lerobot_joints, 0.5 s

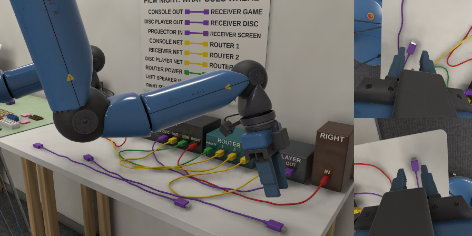R joints 34 5 99 -17 -93 53, 403 -507 92, 0 -34 -94, -100 -2 1, 32. L joints -32 1 104 -13 -112 117, 391 77 89, 1 24 -97, 100 -1 1, 32. Torso joints 682. Base. Camera -218 -733 426, 76 58 -29, 61 -79 0
{"right_j1.pos": 33.5, "right_j2.pos": 5.2, "right_j3.pos": 99.0, "right_j4.pos": -16.5, "right_j5.pos": -92.6, "right_j6.pos": 52.8, "right_grip.pos": 34, "left_j1.pos": -31.7, "left_j2.pos": 1.3, "left_j3.pos": 104.2, "left_j4.pos": -12.9, "left_j5.pos": -111.6, "left_j6.pos": 117.2, "left_grip.pos": 34, "t1.pos": 682.2, "forward.pos": 0.0, "left.pos": 0.0, "turn_left.pos": 0.0}

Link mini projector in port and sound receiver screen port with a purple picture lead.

{"right_j1.pos": 33.6, "right_j2.pos": 5.2, "right_j3.pos": 99.2, "right_j4.pos": -16.5, "right_j5.pos": -92.8, "right_j6.pos": 52.7, "right_grip.pos": 34, "left_j1.pos": -35.1, "left_j2.pos": 1.6, "left_j3.pos": 100.8, "left_j4.pos": -16.6, "left_j5.pos": -109.5, "left_j6.pos": 112.9, "left_grip.pos": 34, "t1.pos": 682.2, "forward.pos": -0.1, "left.pos": 0.4, "turn_left.pos": 0.0}
